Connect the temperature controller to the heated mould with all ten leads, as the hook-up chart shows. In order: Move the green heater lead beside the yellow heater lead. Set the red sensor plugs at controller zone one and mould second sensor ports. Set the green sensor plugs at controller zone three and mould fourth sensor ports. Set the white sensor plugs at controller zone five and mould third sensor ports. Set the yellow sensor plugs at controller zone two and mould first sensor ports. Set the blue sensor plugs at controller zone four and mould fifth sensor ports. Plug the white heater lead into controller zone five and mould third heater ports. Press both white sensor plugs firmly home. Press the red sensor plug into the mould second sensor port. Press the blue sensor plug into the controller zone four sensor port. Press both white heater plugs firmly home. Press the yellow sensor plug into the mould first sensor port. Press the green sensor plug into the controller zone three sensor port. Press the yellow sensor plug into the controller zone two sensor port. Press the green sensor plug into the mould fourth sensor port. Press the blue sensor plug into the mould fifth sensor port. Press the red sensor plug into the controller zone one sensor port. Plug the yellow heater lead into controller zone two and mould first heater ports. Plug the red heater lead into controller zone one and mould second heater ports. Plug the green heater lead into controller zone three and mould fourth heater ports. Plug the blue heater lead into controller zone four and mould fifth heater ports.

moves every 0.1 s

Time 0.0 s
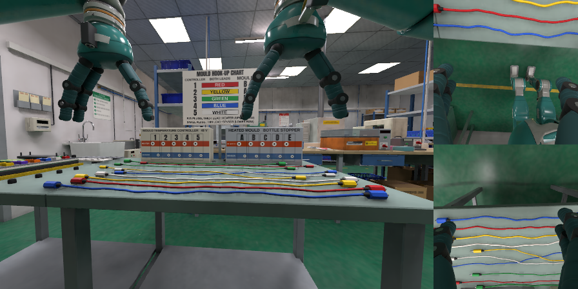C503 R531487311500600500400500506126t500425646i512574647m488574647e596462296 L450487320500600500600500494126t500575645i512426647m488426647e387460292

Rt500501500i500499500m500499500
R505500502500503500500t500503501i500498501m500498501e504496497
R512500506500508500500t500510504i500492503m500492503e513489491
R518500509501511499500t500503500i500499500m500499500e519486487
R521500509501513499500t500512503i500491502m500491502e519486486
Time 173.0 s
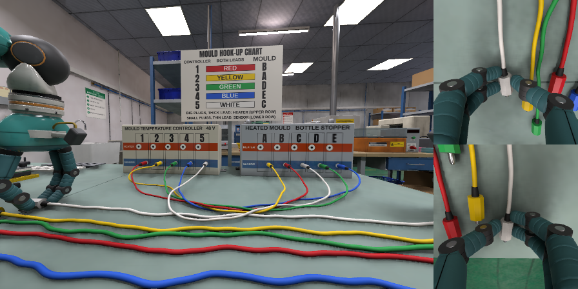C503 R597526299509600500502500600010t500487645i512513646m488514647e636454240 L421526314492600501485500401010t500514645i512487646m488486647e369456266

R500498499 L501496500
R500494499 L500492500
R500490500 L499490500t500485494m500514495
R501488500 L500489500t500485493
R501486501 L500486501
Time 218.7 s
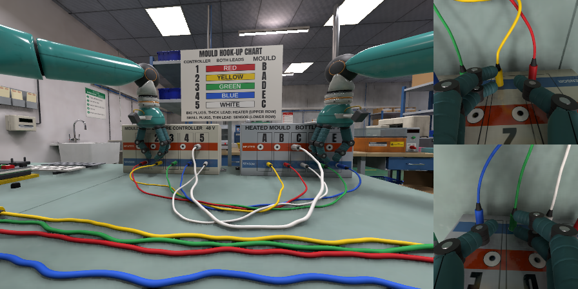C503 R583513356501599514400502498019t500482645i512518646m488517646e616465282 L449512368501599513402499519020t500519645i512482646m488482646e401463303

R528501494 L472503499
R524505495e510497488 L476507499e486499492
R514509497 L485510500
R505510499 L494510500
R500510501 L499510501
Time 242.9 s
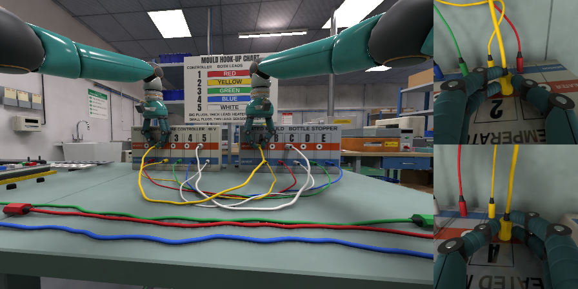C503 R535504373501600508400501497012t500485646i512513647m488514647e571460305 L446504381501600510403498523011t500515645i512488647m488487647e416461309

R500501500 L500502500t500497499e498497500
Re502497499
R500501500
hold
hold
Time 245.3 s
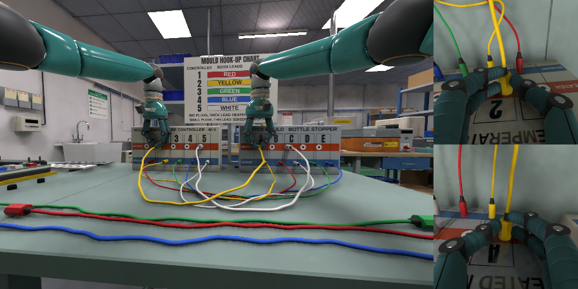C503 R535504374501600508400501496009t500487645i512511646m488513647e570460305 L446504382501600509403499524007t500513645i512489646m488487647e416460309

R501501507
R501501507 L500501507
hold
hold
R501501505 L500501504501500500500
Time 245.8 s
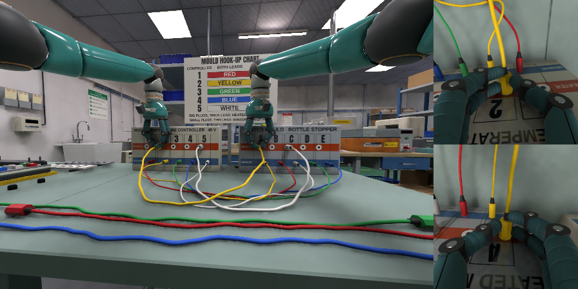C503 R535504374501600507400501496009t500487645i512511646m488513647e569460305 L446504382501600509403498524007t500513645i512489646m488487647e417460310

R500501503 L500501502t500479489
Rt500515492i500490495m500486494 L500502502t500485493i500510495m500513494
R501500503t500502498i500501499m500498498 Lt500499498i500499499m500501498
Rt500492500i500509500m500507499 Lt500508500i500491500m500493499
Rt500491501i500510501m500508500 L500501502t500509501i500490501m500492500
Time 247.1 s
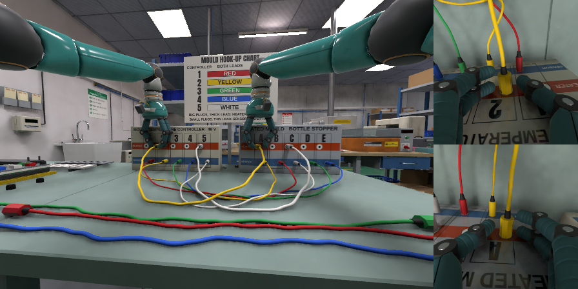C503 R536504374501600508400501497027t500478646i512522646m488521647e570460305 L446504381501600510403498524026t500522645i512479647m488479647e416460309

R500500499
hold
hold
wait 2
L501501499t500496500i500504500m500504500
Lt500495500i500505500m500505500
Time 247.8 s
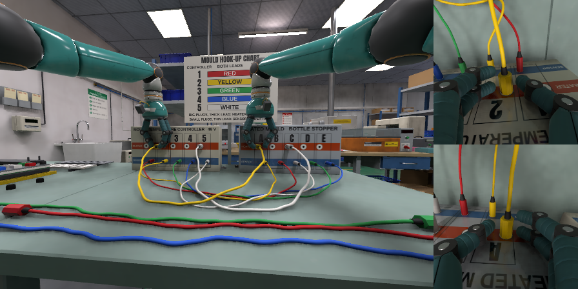C503 R536504374501600508400501497027t500478646i512522646m488521647e571460304 L446504381501600510403498524023t500520645i512480647m488480647e415460309

Lt500495500i500505500
Lt500495500i500505500m500505500
Lt500495500i500505500m500505500
Lt500499500i500505500m500505500
Lt500501500i500501500m500502500
Lt500489495i500508497m500508497
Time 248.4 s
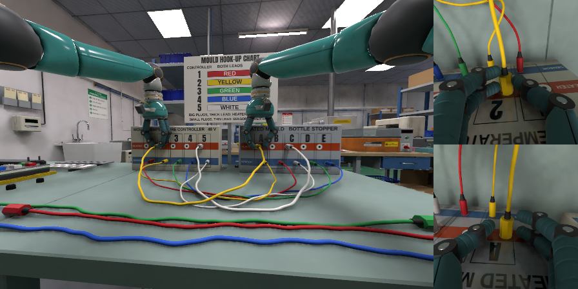C503 R536504374501600508400501497027t500478646i512522646m488521647e571460305 L446504381501600510403498524014t500517646i512486647m488486647e415460309

Lt500477489i500516493m500515493
Lt500470483i500522489m500521489
Lt500472484m500522489
Lt500473485
L501500501
L501500502t500478489i500517492m500517492
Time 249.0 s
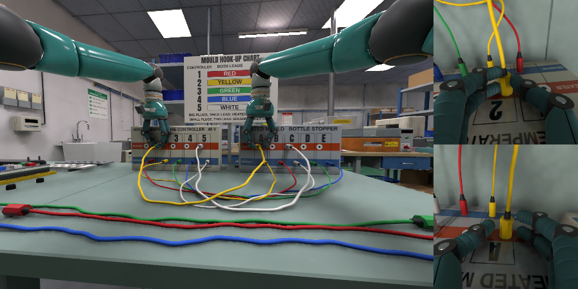C503 R536504374501600508400501497027t500478646i512522646m488521647e571460305 L446504381501600510403498524009t500513644i512488646m488487646e415460309

L501500504t500480490i500516493m500516493
L501500505t500477488i500518492m500518492
L501500506t500474486i500520490m500521490
L501500507t500473485i500521490
hold
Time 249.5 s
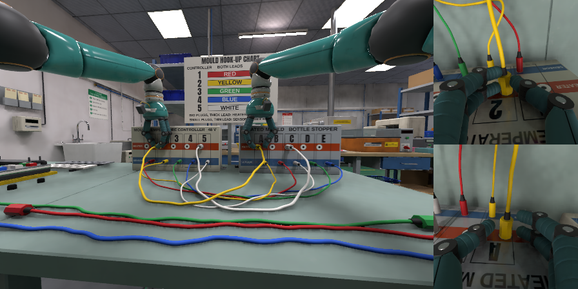C503 R536504374501600509400501497027t500478646i512522646m488521647e571460305 L446504382500600509403498524009t500513644i512488646m488487646e417460310

R500501502 L501500507
L501500508
hold
hold
L501501505
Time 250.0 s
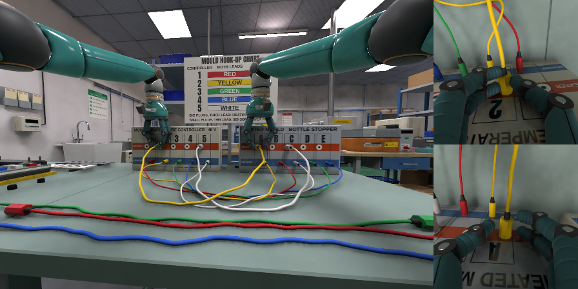C503 R536504374501600509400501497027t500478646i512522646m488521647e571460305 L446504382500600508403498524008t500513644i512488646m488487646e418460310

L502501502
L502501502t500481490i500514493m500515493
Lt500497498i500501498m500502498
Lt500508501i500492500m500493500
Lt500509501i500491501m500492500
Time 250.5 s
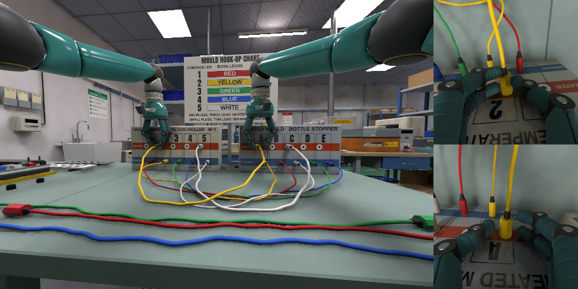C503 R536504374501600508400501497027t500478646i512522646m488521647e571460305 L446504382500600509403498524012t500515644i512486645m488485646e416460309

Lt500509501i500491501m500492501
L500500500t500505501i500495501m500496501
Lt500501500i500499500
hold
Li500501500m500501500
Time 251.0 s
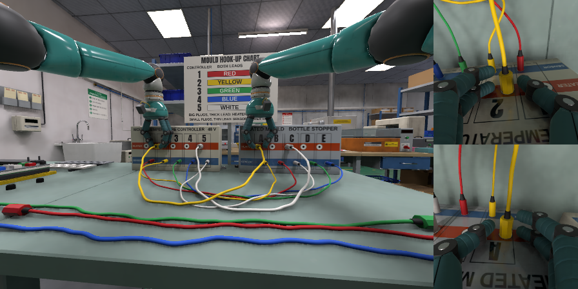C503 R536504374501600508400501497027t500478646i512522646m488521647e571460305 L446504382501600510403498524027t500523645i512479646m488479647e416460309

Lt500499500
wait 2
R499496499 L499496499
R499492497 L499492498
R500490496 L500490496
R500490494 L500490494500499500500
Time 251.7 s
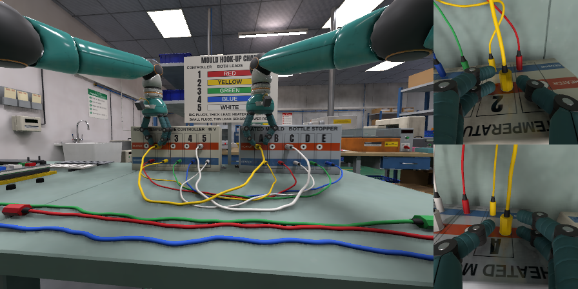C503 R536501372501600508400501497027t500478646i512522646m488521647e571458304 L446501381501600510403498523026t500522645i512479646m488479647e415459309

R499489491500504500500 L500488491500495500500
R499488488500509500500 L500488488500491500500
R500490484500513500500 L499491484500488499500
R501494480500515500500 L498496482499485499500
R504497478500515500500e522498494 L495499480499484500500
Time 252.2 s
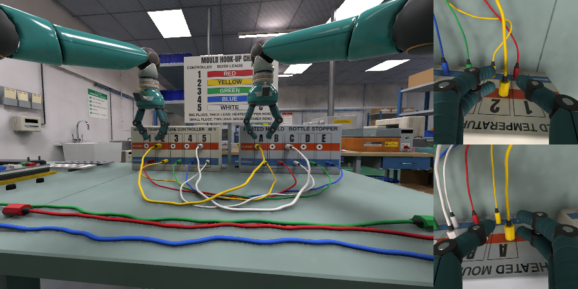C503 R535496365502600509401501514027t500478646i512522646m488521647e578456303 L446497374500600510400499506026t500522645i512479646m488479647e409457306

R508499477499515500500t500501500e524497493 L494499478500485500500m500501500
R514500475499515501500t500504499i500497499m500497499 L492499476500485500500t500499500i500501500
R520500472500515501500t500501500i500498500m500499500 L491499475499484499500i500500501
R526502470500516500500t500503499i500498500m500497500 L490501473499484499500t500496499i500503499m500503499
R530502469499516500500t500500501m500500501 L488501471500484500500t500499500i500501500m500501500
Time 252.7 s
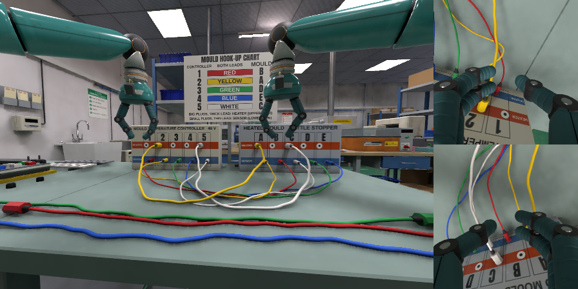C503 R546495349505600508410500544022t500480645i512520646m488519646e594456296 L441496359497600509404499474022t500520645i512480646m488481646e397457299

R533502467499516500500t500503500i500499500m500498500 L487501471499484500500i500501500
R534501466499517500500t500499500m500501500 L487502472499483500500e479496482
R532502468499517500500t500499500 L487502472499483500500e480495481
R530502470499517500500m500501500e530496473 L487503472499483499500e480496480
R529503470499517500500 L487503472499482499500
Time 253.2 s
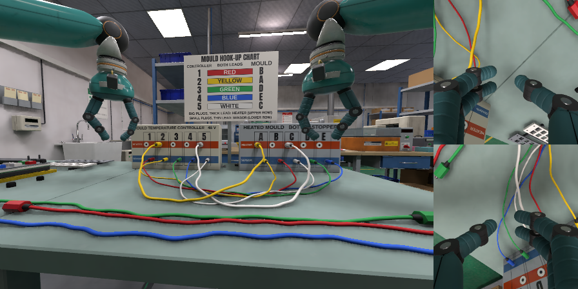C503 R563496332507600506429500570023t500480645i512519646m488520647e613455283 L433497344495600508417500445023t500520645i512480647m488481647e385455289

R527502470500517501500 L488502472500482500500
R527508470499518500500 L490506472500482500500
R527510471499519500500 L491508473500481499500
R526513472500519500500 L490512474499481499500
R525515473500519500500 L489515474499481500500
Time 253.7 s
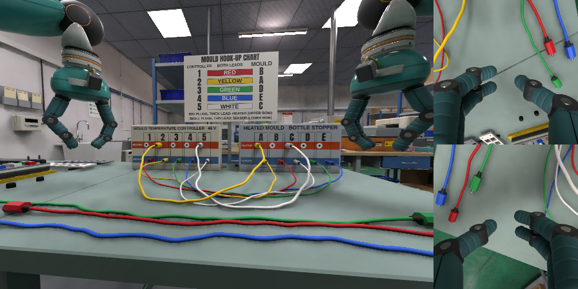C503 R576500318508600504453500588023t500480645i512519646m488520647e627454266 L428501330493600506438501422023t500520645i512480647m488481647e377454278

R523516474499518500500 L490516475499482500500
R521516474499517500500 L492516476499483500500
R519516476500515500500 L492516479499484500500
R519516478500514500500 L491515481500485499500
R517515480500512500500 L492514483500487499500
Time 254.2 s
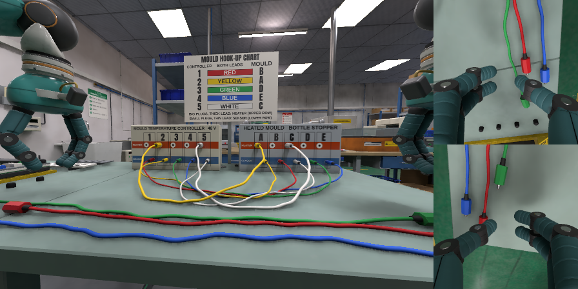C503 R588510303509600501485500599023t500480645i512519646m488520647e634453249 L423510317492600503468500405023t500520645i512480647m488481647e371453268

R516513483500510500500 L494513485500490500500
R514512486500508500500 L495512488500492500500
R511512488500507500500 L496510490500493500500
R508510490500506500500 L497509491499494500500
R507509491500505500500 L497509492499495500500
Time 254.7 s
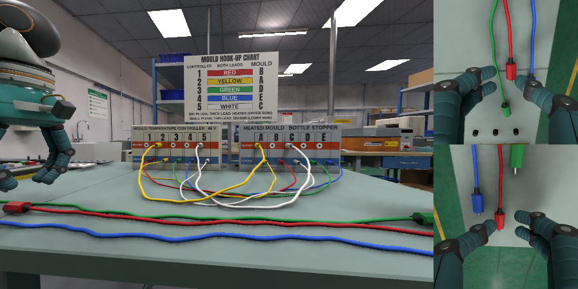C503 R594516296509600501499500600023t500480645i512519646m488520647e636451238 L421516311492600501481500402023t500520645i512480647m488481647e368453262

R506509493500504500500 L497509494500497500500
R505507494 L498508496500498500500
R502504497500501500500 L499504498500498500500
R501501499
hold
hold
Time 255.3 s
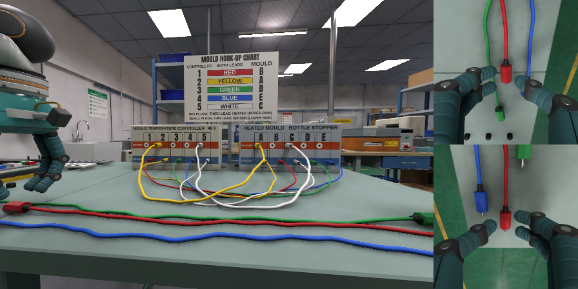C503 R596519294509600500502500600023t500480645i512519646m488520647e636450235 L420518309492600501485500401023t500520645i512480647m488481647e368453261

R501505500t500502500i500499500m500498500 L500505499500501500500t500499500i500501500m500501500
R503510500t500506498i500497499m500496499 L500509498
R502512500499500501500t500501500i500500501m500499500 L501511498
R501511500t500499500 L501511499
R500510500500500500500t500497501i500501501 L500510500
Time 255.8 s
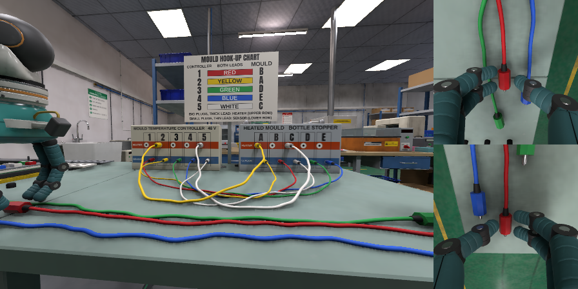C503 R597523294508600499502501600019t500482645i512518647m488518646e636450235 L420523309492600501484500401021t500519645i512481647m488482647e368454261

R500508500 L499508501
R499505500 L499505501
L500503500
hold
hold
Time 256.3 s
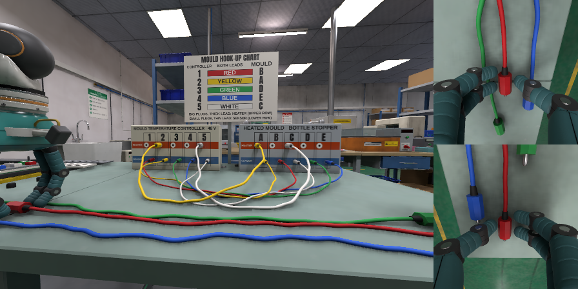C503 R597525294508600500502500600020t500481645i512518646m488518646e636451236 L420525309492600501484500401020t500519645i512482646m488482647e368454262

hold
R499502500i500501500 L501501500
R498502500t500504500i500496500m500496500 L502501500t500496500i500504500m500504500
Rt500505500m500495500 Lm500505500
R499502499t500505500 Lt500496500i500504500m500505500
Rt500502500i500496501m500498500 L500501499t500496500i500504500m500505500
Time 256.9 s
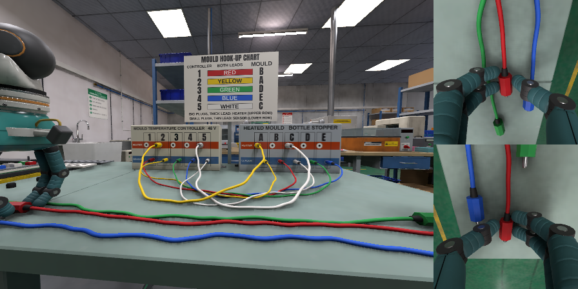C503 R596525294508600500502500600014t500484646i512515646m488515647e636451236 L420525309492600501484500401014t500516645i512485646m488485647e368454262

Rt500499500i500496501m500500499 Lt500501500i500504500m500500499
Rt500499500 Lt500501500i500501500m500500499
Rt500502500i500499500m500499500 Lt500493498i500504499m500506498
Rt500509497i500496498m500494499 Lt500486495i500508497m500511497
Rt500515494i500491496m500489497 Lt500481492i500512495m500515495
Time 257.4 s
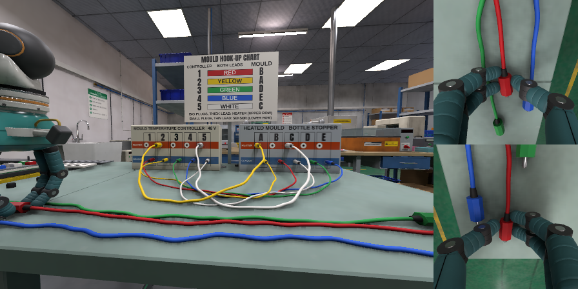C503 R596525294508600500502500600012t500485646i512513646m488515647e636451236 L420525309492600501484500401011t500514645i512487646m488486647e368454262

Rt500518492i500487495m500486495 Lt500484492m500515494
Lt500483492
R500498499 L500497500
R500494500 L500492500t500484493
R500489502 L500488501
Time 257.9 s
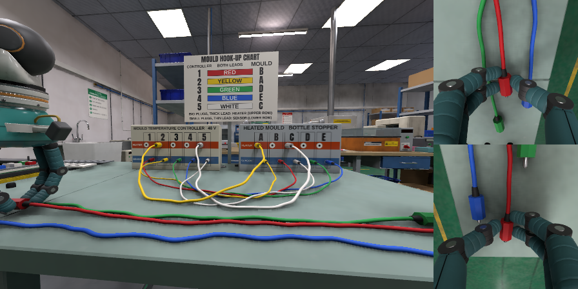C503 R596523294508600500502500600010t500487645i512513646m488515647e636451236 L420523309492600501484500401010t500514645i512487646m488486647e368454262

R501486502 L500487501
R501485503 L500486503
R501486504 L501485505
R501491503 L501490504
hold
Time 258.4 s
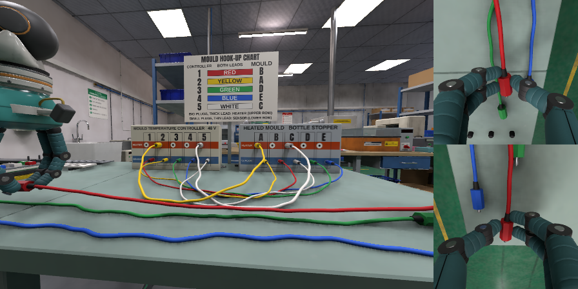C503 R597517296508600500502500600010t500487645i512513646m488515647e636450236 L421517310492600501484500401010t500514645i512487646m488486647e368453262

R500500500
hold
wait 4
R495492509500496500500 L500492509500504500500
R490483519500493500500 L501484518500508500500
R489478525500491500500 L504481524500510500500e507499516
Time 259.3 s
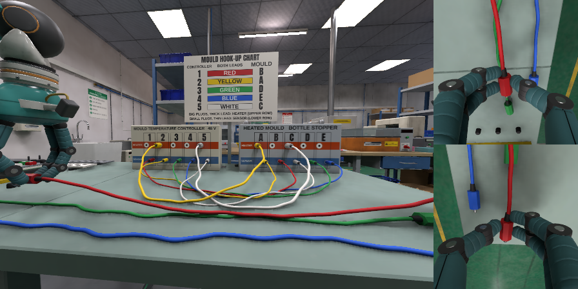C503 R595514300508600500497500600010t500487645i512513646m488515647e636451240 L421513314492600502478500402010t500514645i512487646m488486647e369453264

R489476526500490500500e494503528 L506481524500511500500
R488475526500489500500e492501529 L505479524500511501500
R486475526500488500500 L504479525500512501500
R485478526500487500500 L504479526501513500500
R485480526500487500500 L504480526500513500500
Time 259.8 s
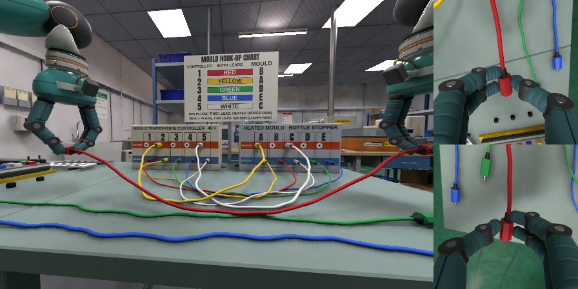C503 R588501314508600502475500597010t500487645i512513646m488514647e631453256 L423502327492600504458500409010t500514645i512487646m488486647e374453274

R485484527500486499500 L504485524500513500500
R484488528500486499500 L503490523500514500500
R481492526500485500500 L502493522501515500500
R480496524500484500500 L502495521501516501500
R479497521500483500500 L503498519500517501500
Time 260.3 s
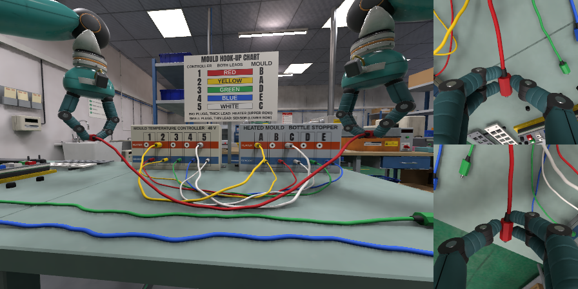C503 R578495328507600503450501586010t500487645i512512646m488514647e623454272 L425497340493600506435500424010t500514645i512487646m488486647e380454283

R478498520501483500500 L504499518500518500500
R476498519501482500500 L504499517500518500500
R474498518500482500500e481499520 L504499517500518500500
R474498517500481500500 L504499516500519500500e508499508
R475497516500481500500 L504498516501519500500
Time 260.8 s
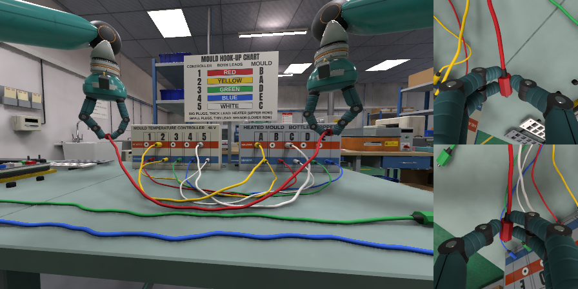C503 R567493337506600505426501568010t500487645i512512646m488514647e613454284 L427496349495600507415499448010t500514645i512487646m488486647e385455289

R476497516500481500500 L504497515501519500500
R477497517500482500500 L504498514500519500500
R479499518501482500500 L504499514500519500500
R481501517501482500500 L504499515500518501500
R484501517500483500500 L504500516500517501500
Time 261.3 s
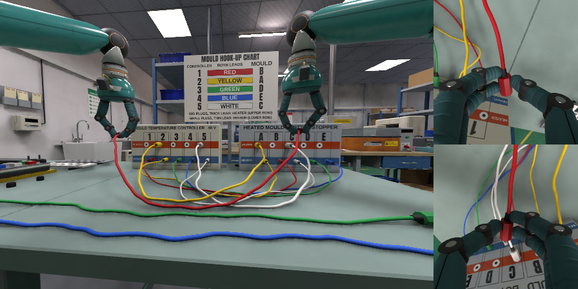C503 R553492347504600507406501535010t500487645i512512646m488514647e602455292 L429495357498600508401499484010t500514645i512487646m488486647e390456293

R487500517500484500500 L503501517500516500500
R490502518500485500500 L503502519501516500500
R493505520500485500500 L504503520501516500500
R495512522500485500500 L505508521500515500500
R496518523501486501500 L504513521500514500500
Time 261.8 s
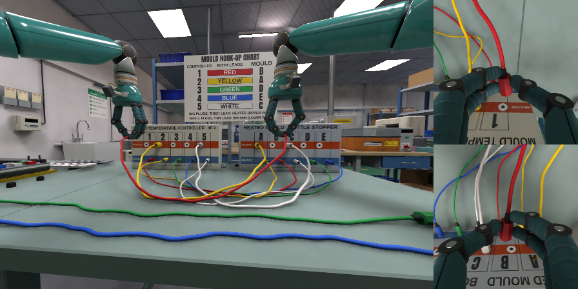C503 R548495358502600507400502507010t500487645i512512646m488514647e593457298 L431497368500600508401499514010t500514645i512487646m488486647e397458299

R498519521501490500500 L502514519500510501500
R499514517500494500500 L501511515501506501500
R500510513 L502507512501503500500
R501507509 L501505510
R502505507 L501504508
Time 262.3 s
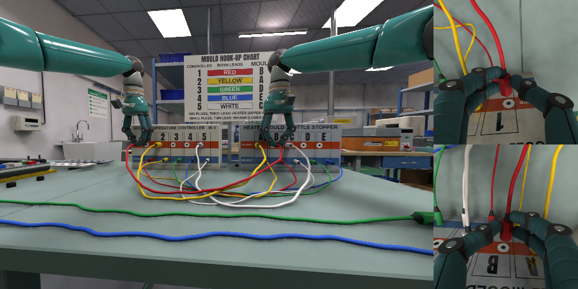C503 R548502366501600507400501496010t500487645i512512646m488514647e587460301 L432502376501600509403499524010t500513645i512487646m488486647e403460304

R501504506 L501504506
R500502505 L501503505
R500501503 L500501503
hold
hold
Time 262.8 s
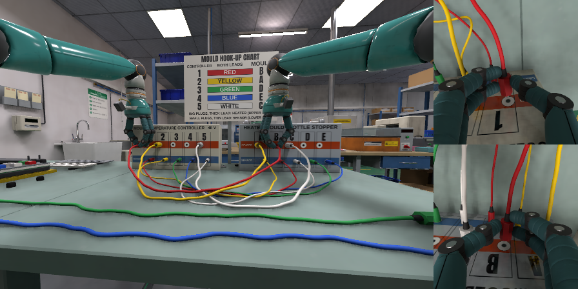C503 R548503368501600507400501496010t500487645i512512646m488514647e585461301 L433503378501600509403498524010t500513645i512487646m488486647e405461305

hold
R501499502501499500500 L500500502
R502498503 L499500504499499500500
R501498503 L500500504
R500499503 L500500504
R500499503 L500499504
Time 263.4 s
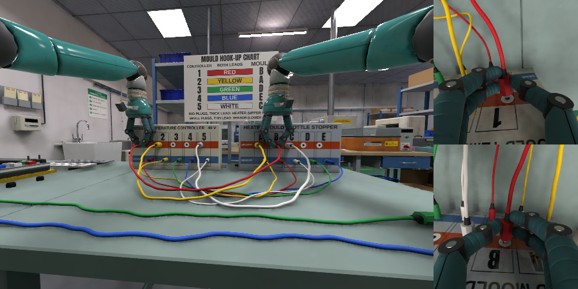C503 R548503370501600508400501495010t500487645i512512646m488514647e585461302 L433503380501600508403499523010t500513645i512487646m488486647e408461306

R500499504 L500499504
R500500504 L500500504
R500500504 L500500504
L500500504
hold
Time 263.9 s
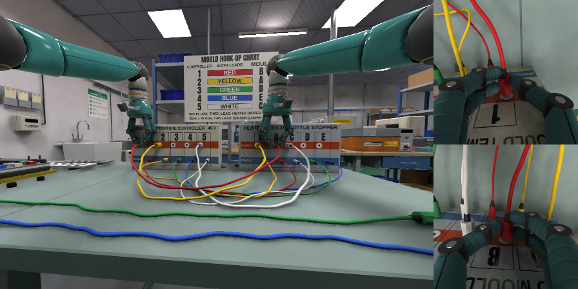C503 R548503371501600508400501495010t500487645i512512646m488514647e583461302 L433503381500600508403499524010t500513645i512487646m488486647e410460307

hold
hold
R500500503t500522489i500483493m500481492 L500500503t500478489i500516493m500520492
R501500505t500523488i500482492m500480491 L500500504t500477488i500517493m500521491
R501501506 L501500506i500518492
R501501506t500523487 L501500506
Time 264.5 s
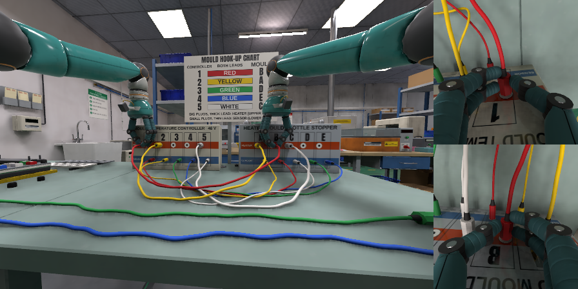C503 R549503372501600508400501495009t500487645i512512646m488514647e582461303 L433503382500600507403499524009t500513645i512487646m488486647e411460308

R501501507 L501500507
R501501509 L501501508
R501501509 L501501508
R501500508 L501501507
L501500507
